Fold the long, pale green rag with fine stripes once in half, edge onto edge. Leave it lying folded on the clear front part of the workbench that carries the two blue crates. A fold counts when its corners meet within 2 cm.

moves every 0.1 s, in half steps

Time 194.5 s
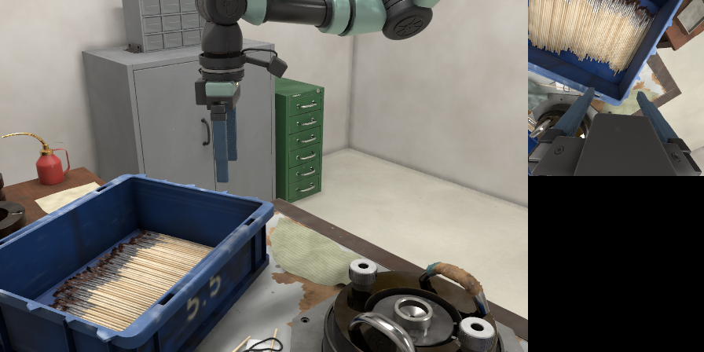C523 R484577442500600500510500600080e554518468

R500500500500500500492
R509506514500496500500
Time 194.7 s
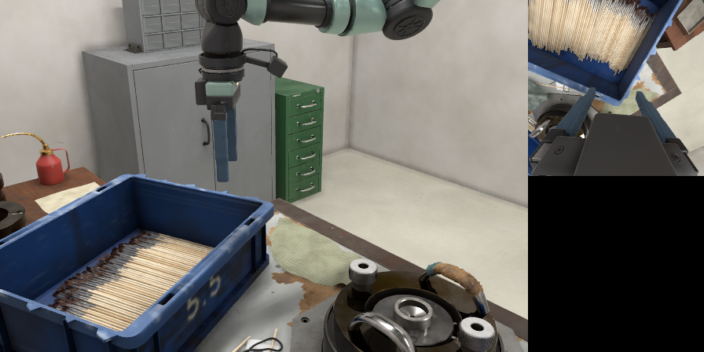C523 R484577442500600500509500600072e554518468

R523514537500488500483
R536520562500478500500
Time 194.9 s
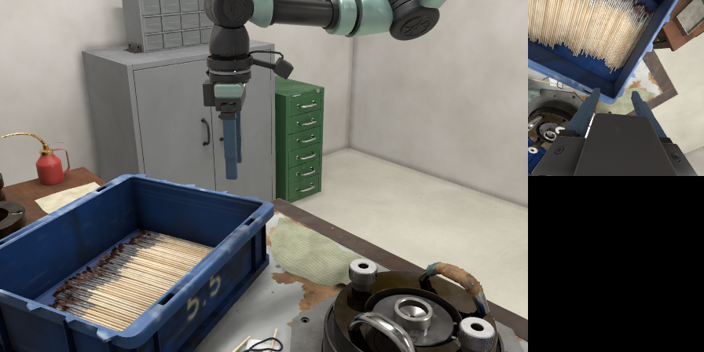C523 R487579447500600500503500600059e558519469

R547526577500474500487
R550532582500472500500
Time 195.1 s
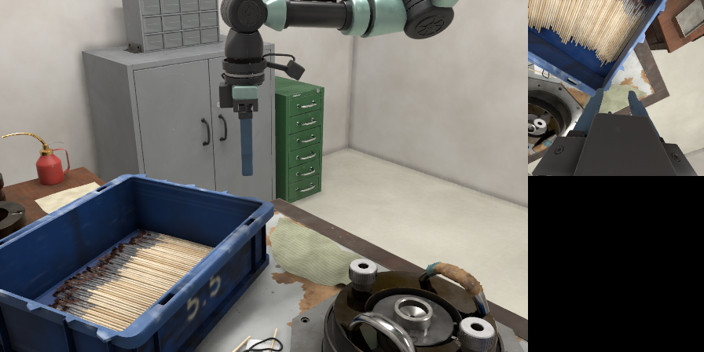C523 R493582456500600500493500600046e564519472

R550538582500472500488e558488528
R547548577500472500500
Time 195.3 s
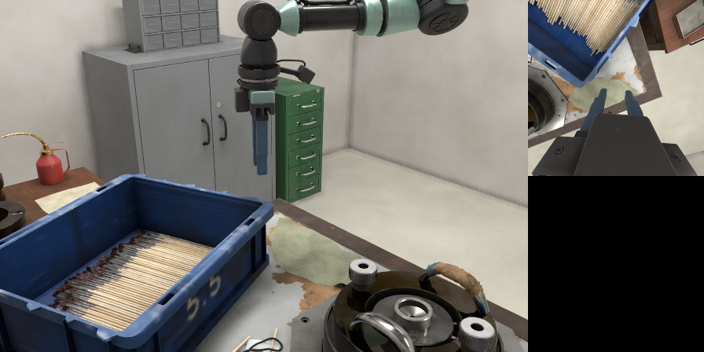C523 R498587465500600500482500598034e571518475

R544560571501472499492
R539564562501476499500
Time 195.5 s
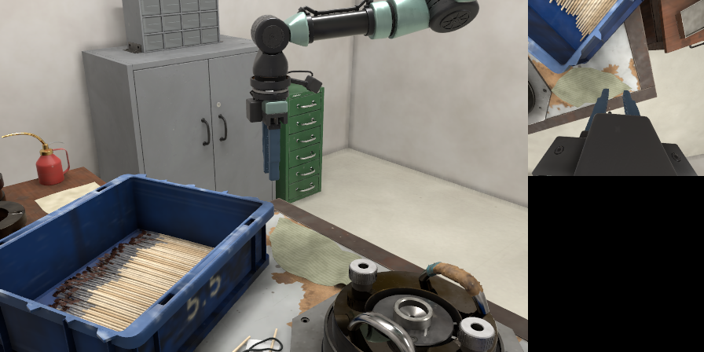C523 R503594472500600500472500596026e576517477

R533560553500480500500
R526552542500484500500
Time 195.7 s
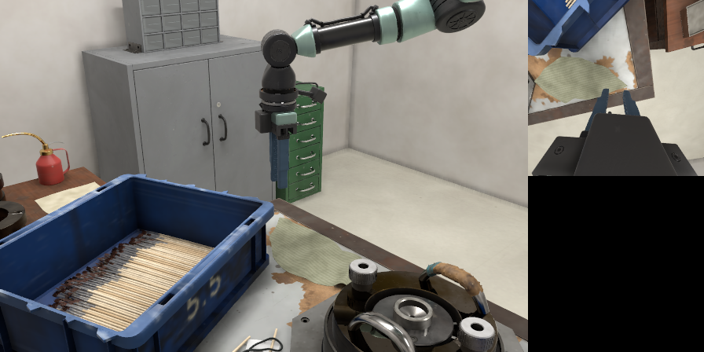C523 R506600478500600500465500594026e578517477

R520546531500490500500
R512536519
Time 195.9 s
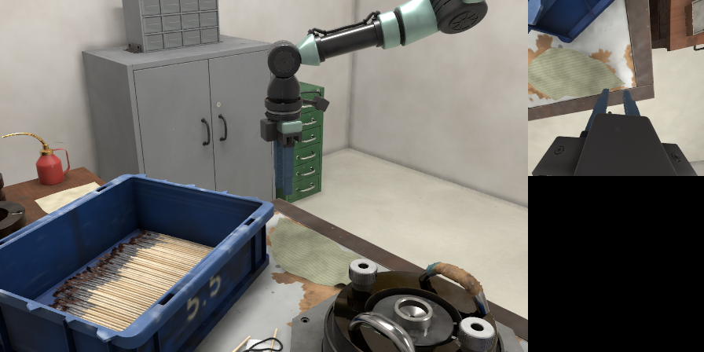C523 R508605481500600500462501593026e579517476

R506524511500500500497
R503512505
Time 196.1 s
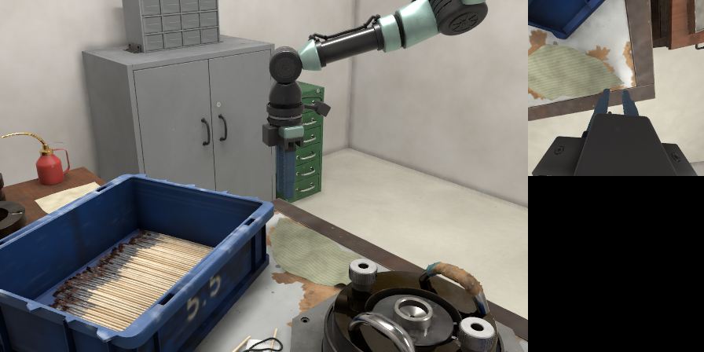C523 R509607482500600499463501593023e579518476

hold
hold
R500500500
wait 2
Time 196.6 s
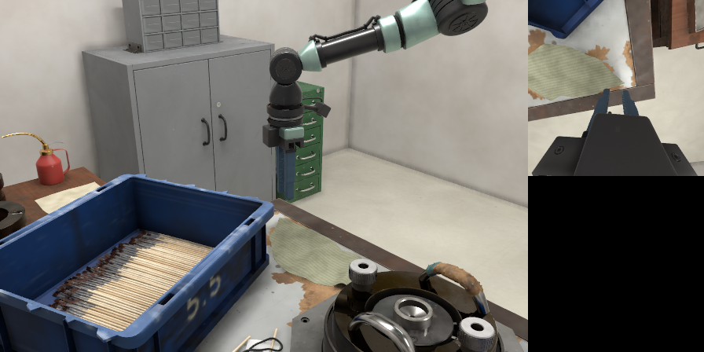C523 R509608482500600500463500593023e579518476

R499518499
R499536499
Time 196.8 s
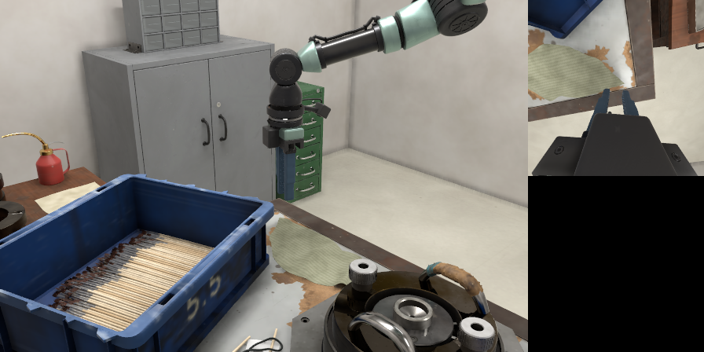C523 R509609482500600500463500593023e579518475

R499546499
R499546499
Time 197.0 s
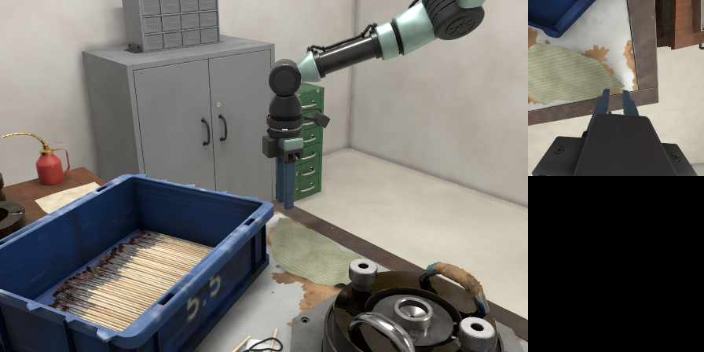C523 R509614482500600499463501593023e577520474

R499540499
R499534499
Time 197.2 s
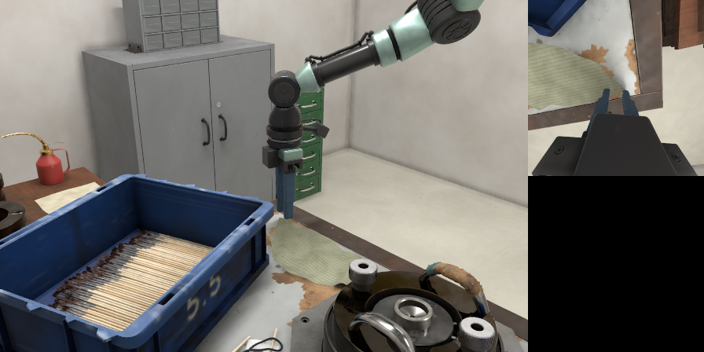C523 R508619482500600499463501593023e575521472

R499528499
R500522500
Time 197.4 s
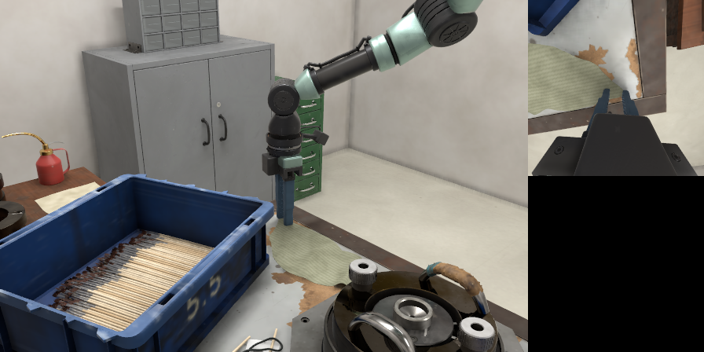C523 R508622481500600499463501593023e573522471

R500512500
R503510500500500500490
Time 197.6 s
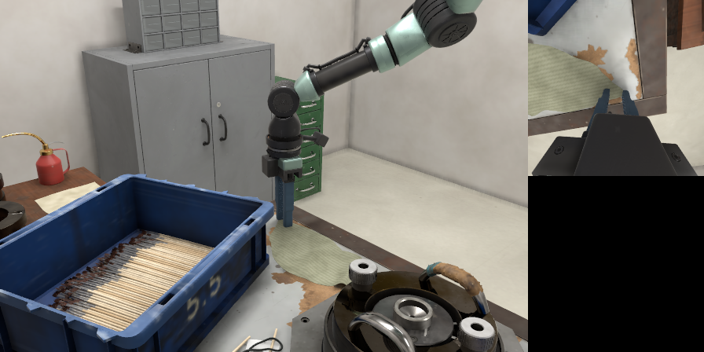C523 R508622482500600500463500593023e573522471

R501510501500500500490
hold
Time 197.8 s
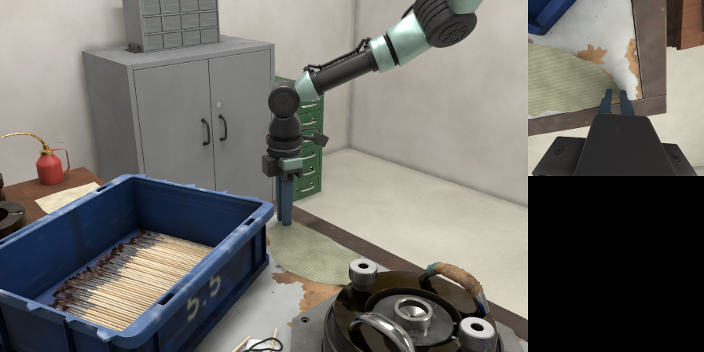C523 R508622482500600500462500593014e573522471

R501510499
R501510499501500499494
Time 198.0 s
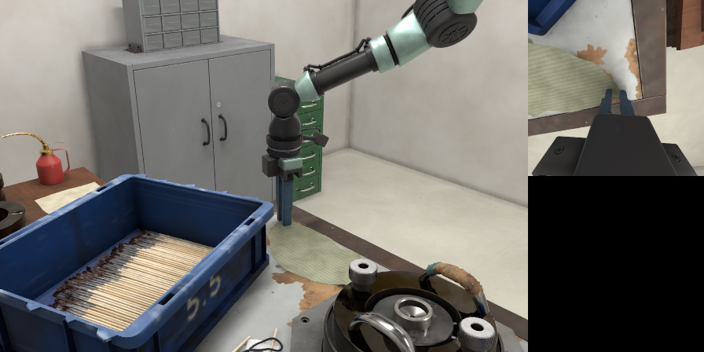C523 R508622482500600500462500593013e573522471

hold
hold
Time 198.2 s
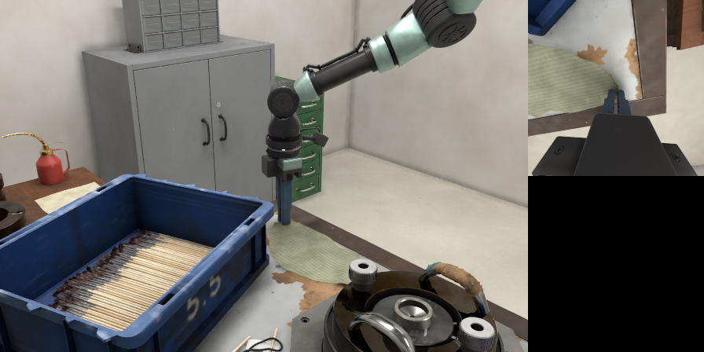C523 R508622482500600500462500593005e573522471

R503510500500500500504
R503510500500500500495
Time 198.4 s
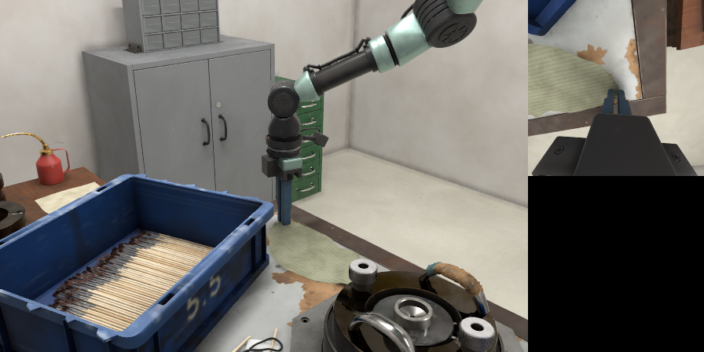C523 R508622482500600500462500593008e573522471

hold
hold
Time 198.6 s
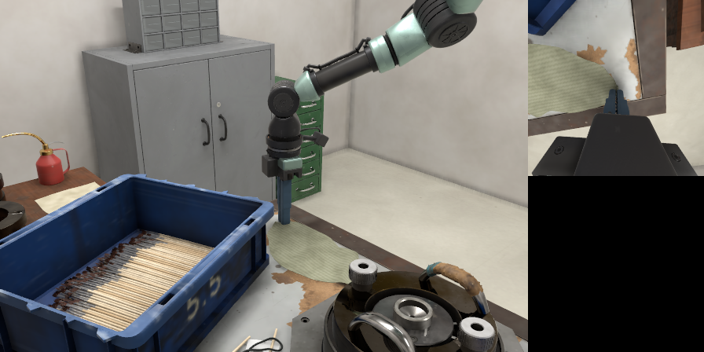C523 R508622482500600500462500593002e573522471

hold
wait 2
R501488501e506492511
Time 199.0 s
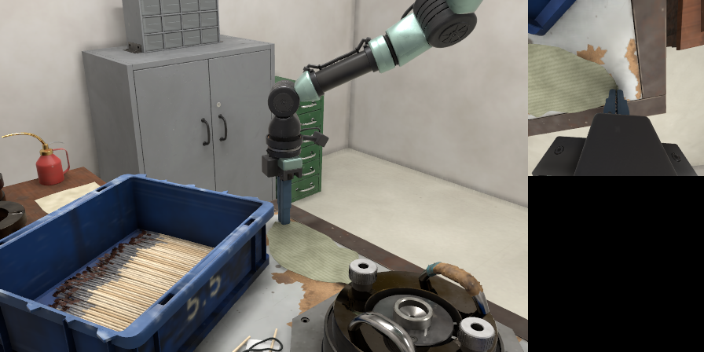C523 R508622482500600500462500593002e573522471

R500464503
R500442500
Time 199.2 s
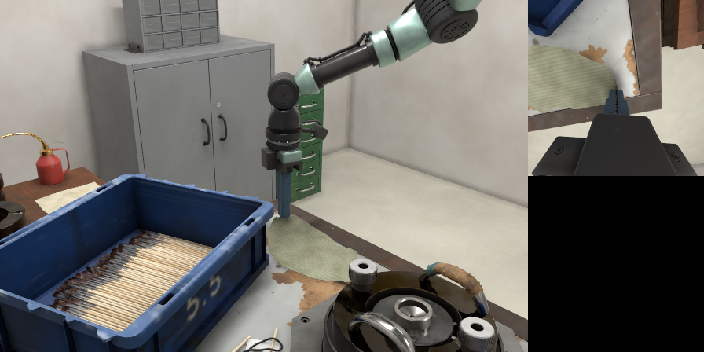C523 R508617482500600500462500593001e574521473

R505432488
R515436465
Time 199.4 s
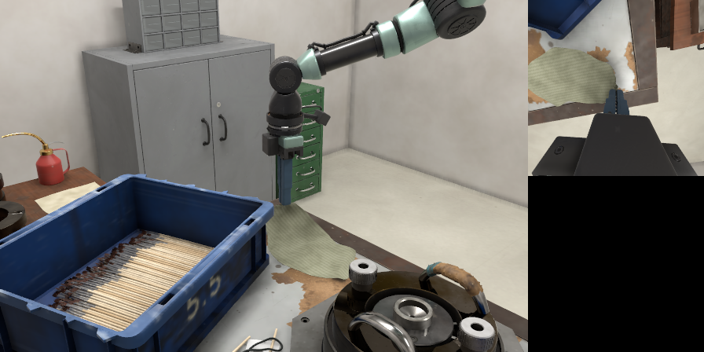C523 R509609480500600500462500593001e578519475

R524448443
R529464432503500500500
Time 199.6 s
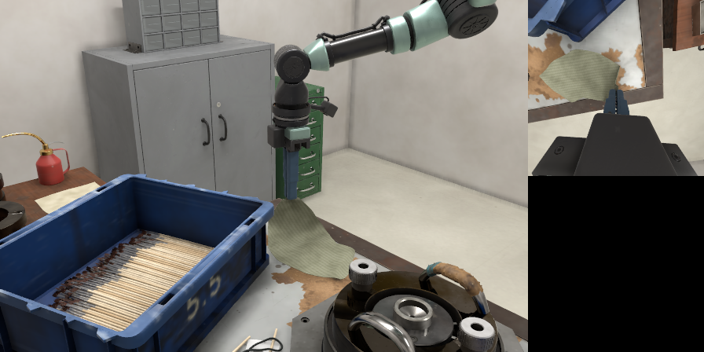C523 R512604473500600501462499593001e583519475

R530476427504500501500
R527486430506500503500
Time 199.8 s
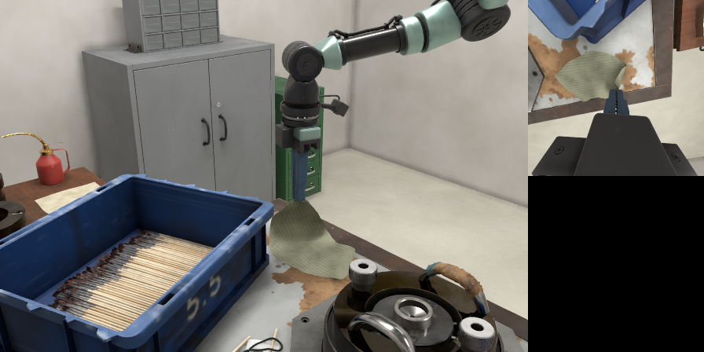C523 R515602465499600503462497593001e587520474

R525494439506500503500
R520498451504500501500
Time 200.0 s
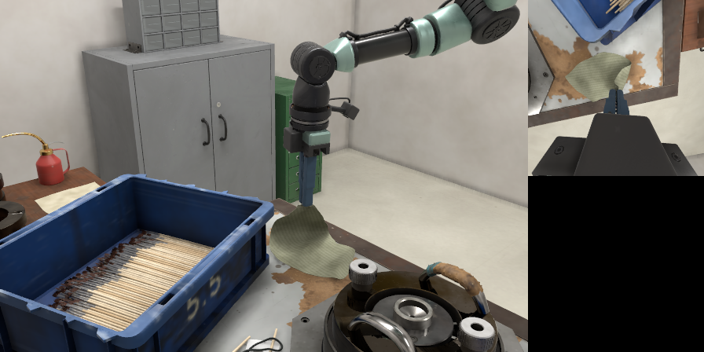C523 R517602459498600505462494592001e590521472

R513500461503500500500
R511500472
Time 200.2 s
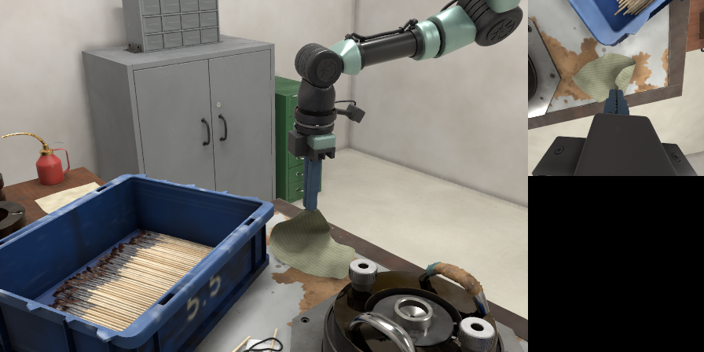C523 R519602455497600506462493592001e591522471

R508500483500500500500
hold
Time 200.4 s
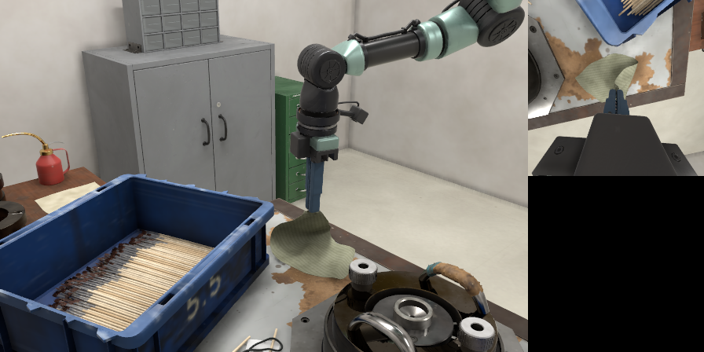C523 R519601454497600506463493592001e592522471

R501500499
hold
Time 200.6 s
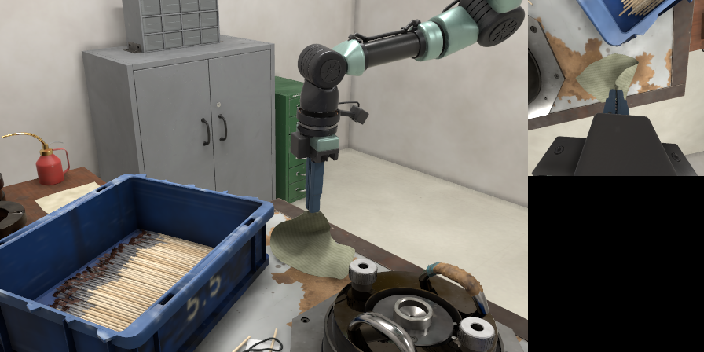C523 R519601454497600506463493592001e592522471

hold
hold
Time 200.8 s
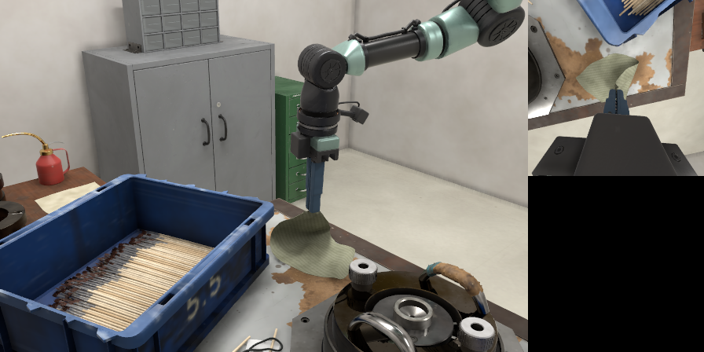C523 R519601454497600506463493592001e592522471

hold
hold
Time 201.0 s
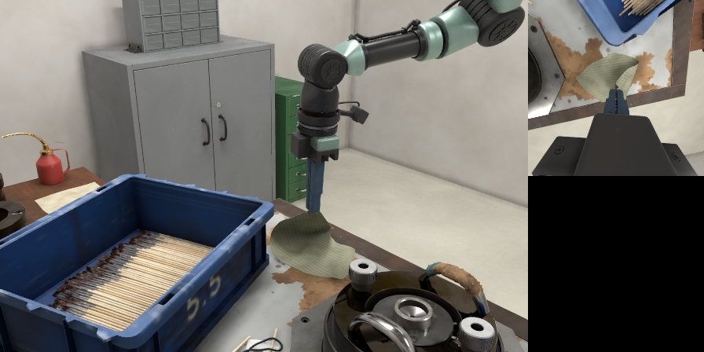C523 R519601454497600506463493592001e592522471

hold
hold
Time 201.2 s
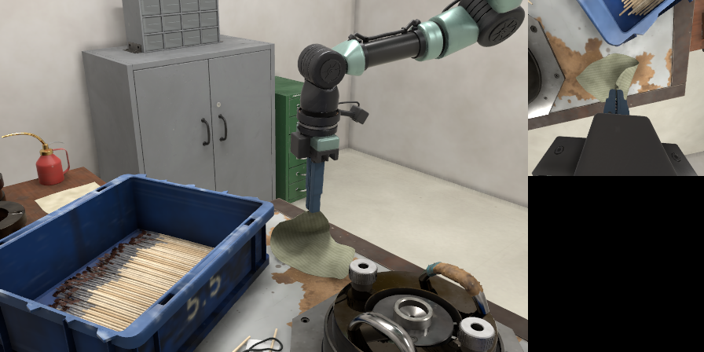C523 R519601454497600506463493592001e592522471

hold
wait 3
R506510484506500503500
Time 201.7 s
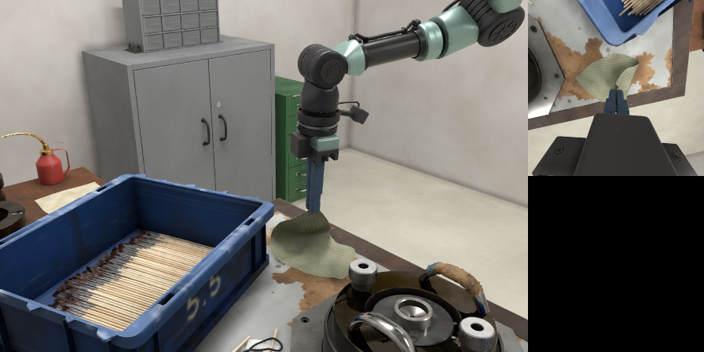C523 R519601454497600506463493592001e592522471

R514522469512500505500
R516530461516502506500
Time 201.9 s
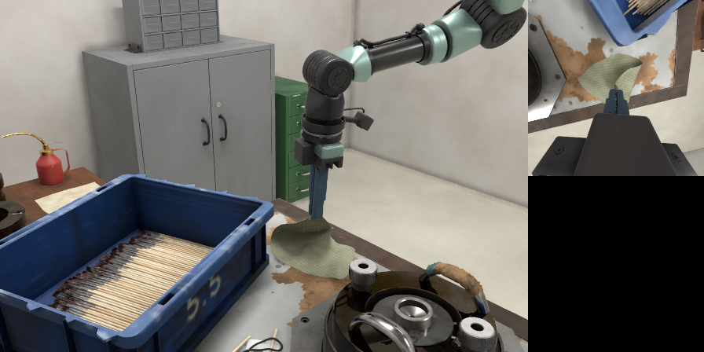C523 R521604450496599511463489592001e592523470

R516532461514502505500
R515534465512500505500
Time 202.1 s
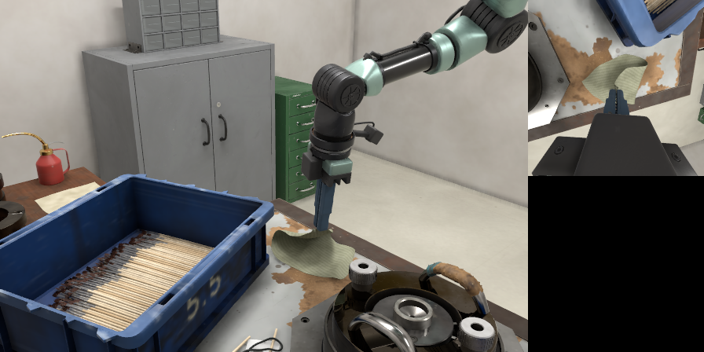C523 R523607446494598516464483591001e592525468

R513534471507500504500
R511532472504500501500
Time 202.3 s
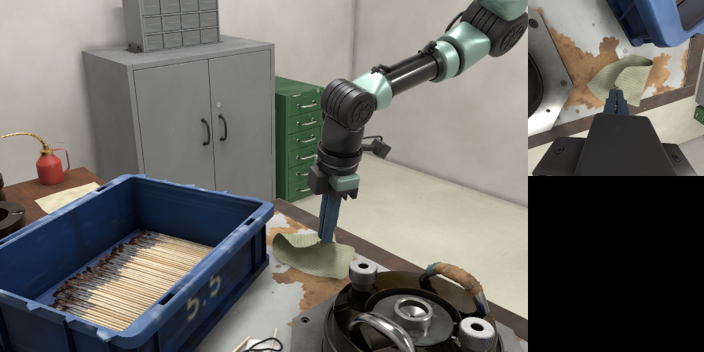C523 R524611443492598519464479591001e592526466

R510532477504500501500
R507530480504500501500
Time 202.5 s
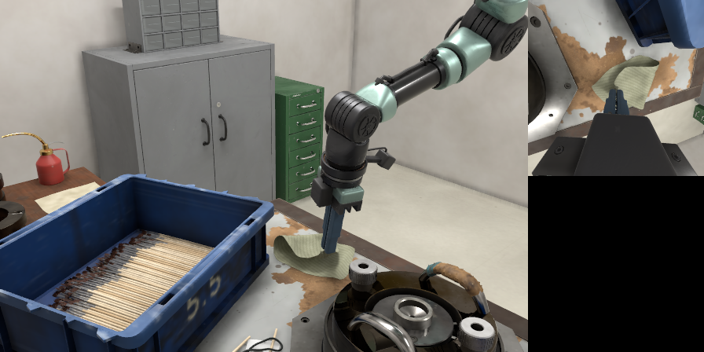C523 R525615440492597521464477591001e591527464

R508526483504500501529
R505514488
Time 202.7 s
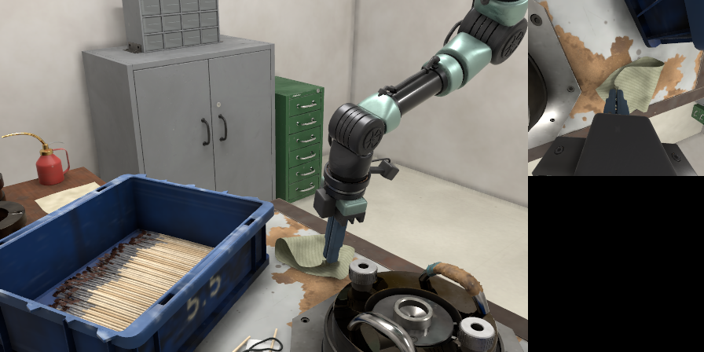C523 R526618438491597523464476590008e590528463

R501504496
hold
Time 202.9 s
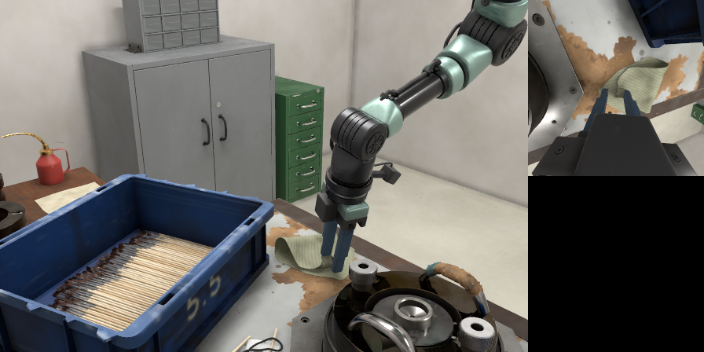C523 R526618438491597523464475590030e590528462

R500498503497500500500
R500486503491500498500
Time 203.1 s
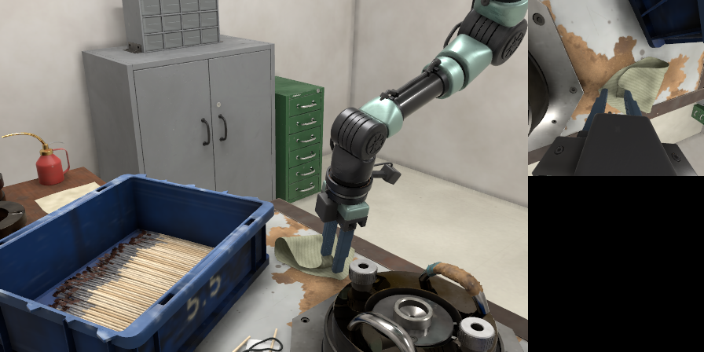C523 R526618438491597522464476590030e590528463

R497474503486500495503
R497470503484500494500
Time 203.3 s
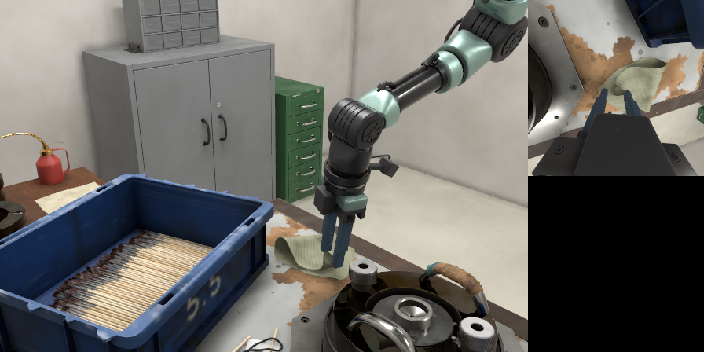C523 R526615438493598517464481591033e591527464

R499474504487500494500
R500482503491500495500
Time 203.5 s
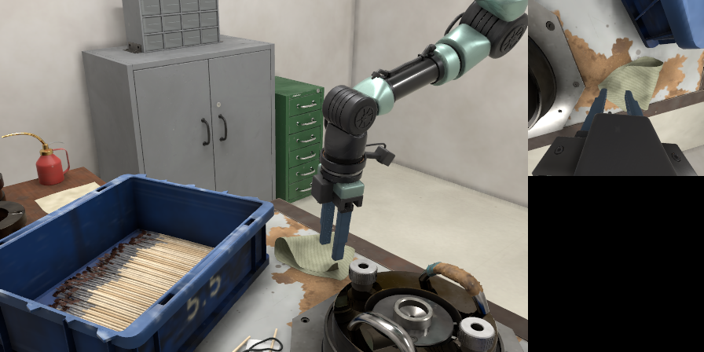C523 R526612438495599512463487592033e591526466

R500488503494500497500
R500494500
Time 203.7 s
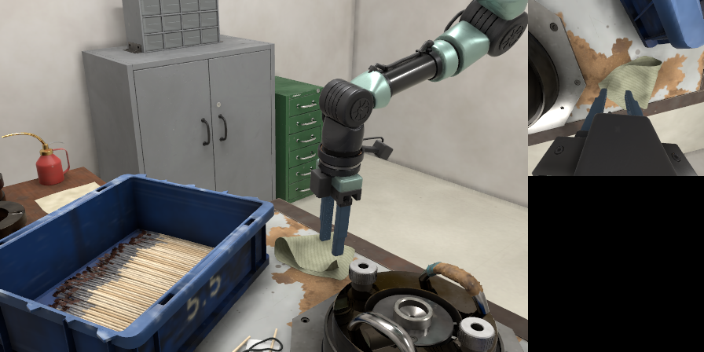C523 R526611439496599510463490592033e592525467

hold
hold
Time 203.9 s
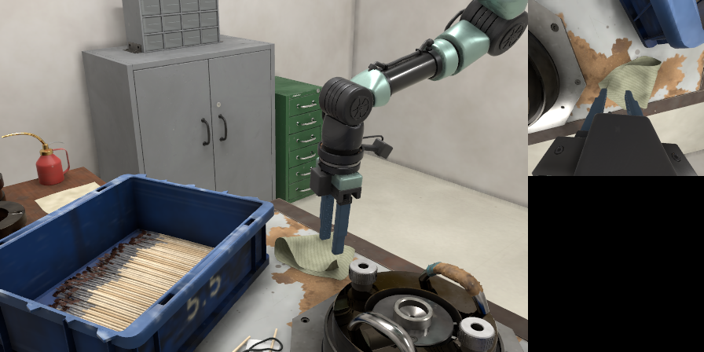C523 R526611439496599509463490592033e592525467

hold
R497514503493500496477e501504493
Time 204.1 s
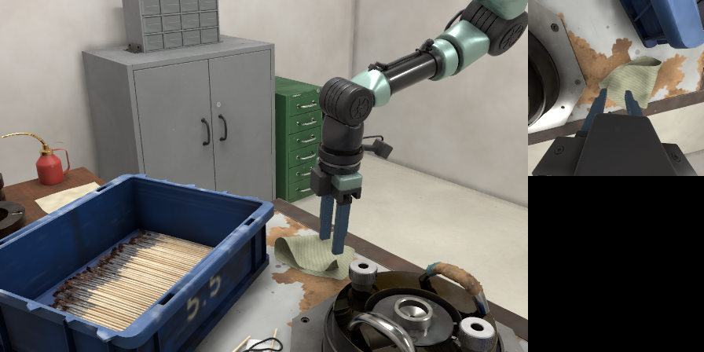C523 R526611438497600509463491592033e592525467

R496530504486500495467
R501534499486500495500
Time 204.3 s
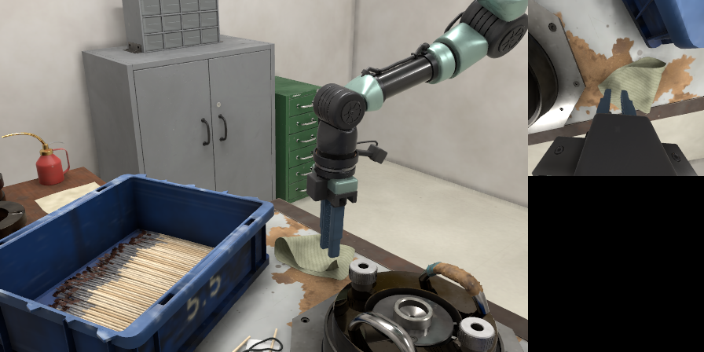C523 R526615439499600503463497593010e592526466

R504530490493500496500
R508524483497500497500
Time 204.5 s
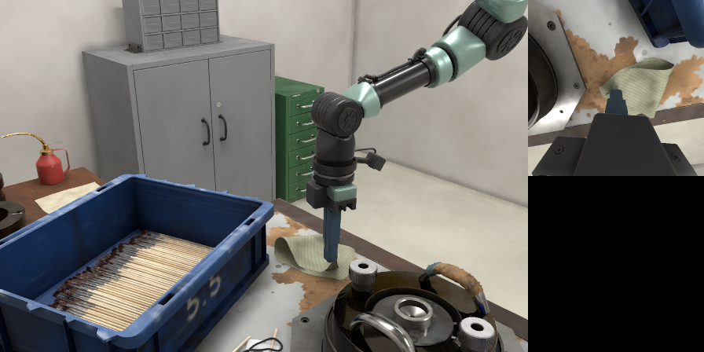C523 R526618438500600501463500593000e591526465

R510522477
R510520477
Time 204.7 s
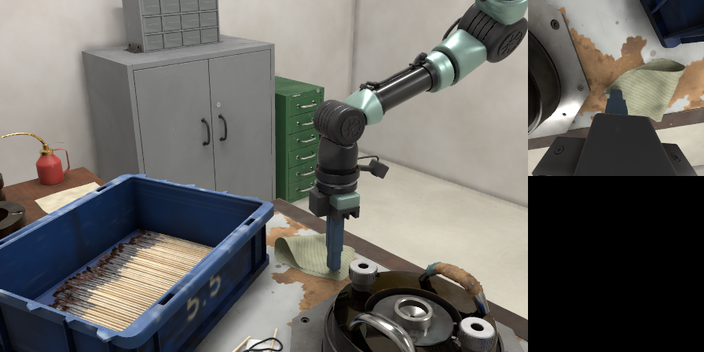C523 R527620435501600500463500593000e590527464

R507518480
R504512487
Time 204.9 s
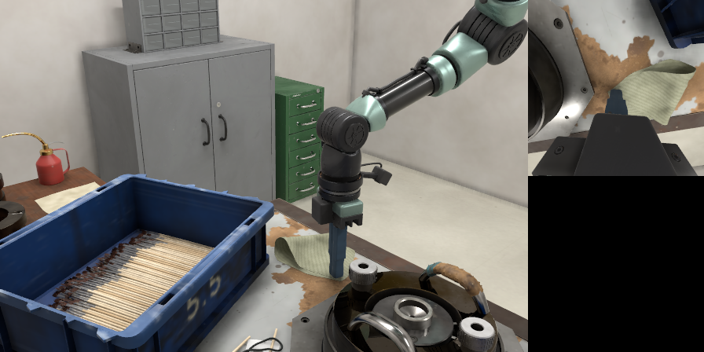C523 R528622433500600500463500593000e590528463

R501504496
hold
hold
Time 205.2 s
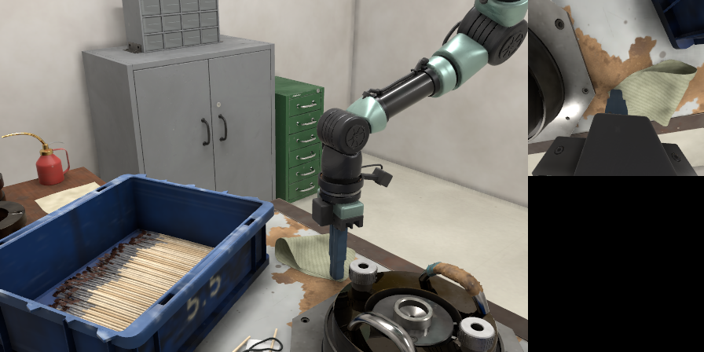C523 R528622433500600500463500593000e590528463

R501476501
R500450503500500500523
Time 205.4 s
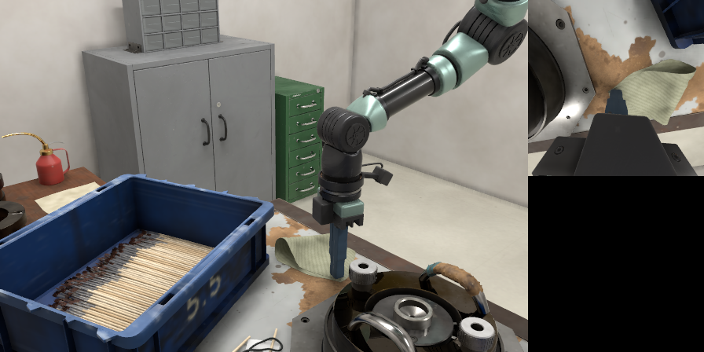C523 R528620433500600500463500593000e590528463

R495434514e515486519
R490426529500500500540e515482522
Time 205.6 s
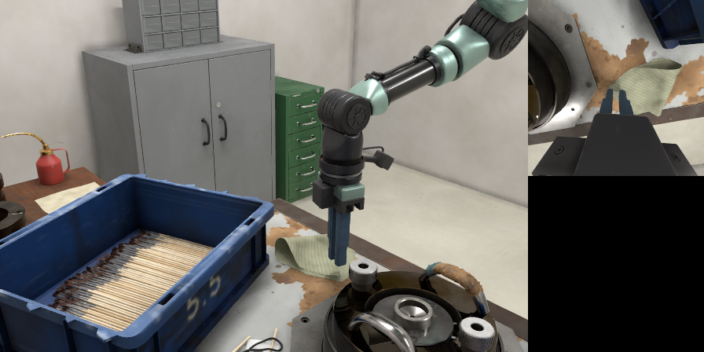C523 R528613434500600500463500593018e592526466

R487422542500500500540e513478525
R486426549500500500540e509478526
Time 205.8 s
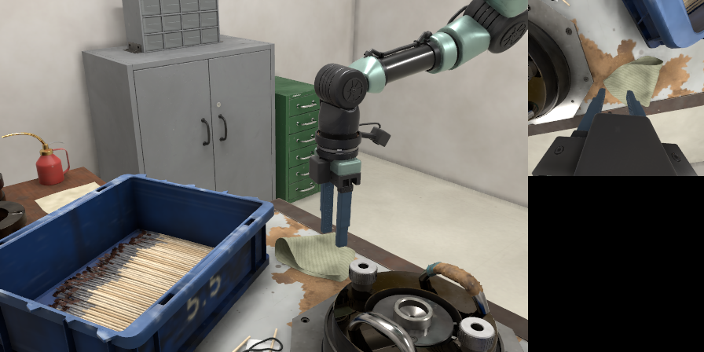C523 R526604438500600500463500593047e593523468

R487438545500500500533e505482521
R489454533
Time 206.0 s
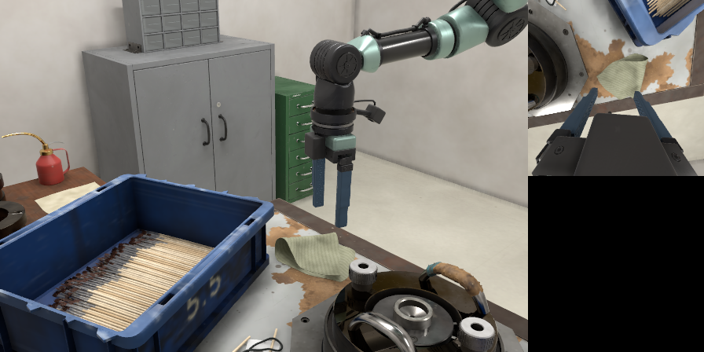C523 R525597443500600500463500593075e594521471

R494476519
hold
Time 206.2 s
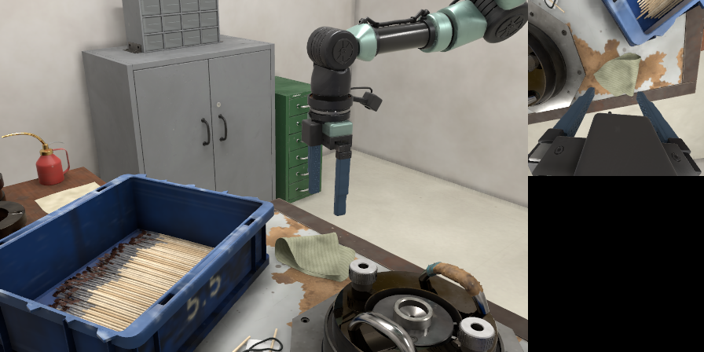C523 R524594446500600500463500593080e594520472

R500500500
hold
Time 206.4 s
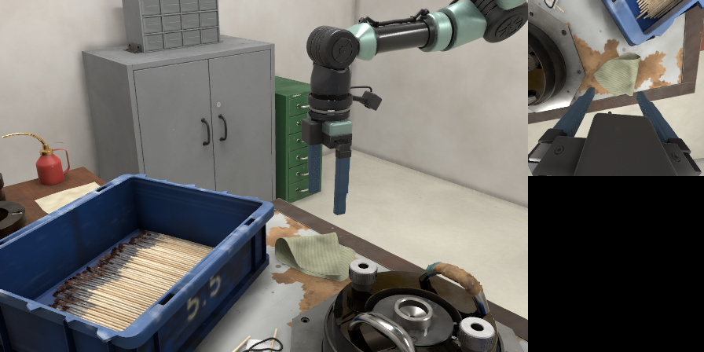C523 R524594446500600500463500593080e594520472

hold
hold
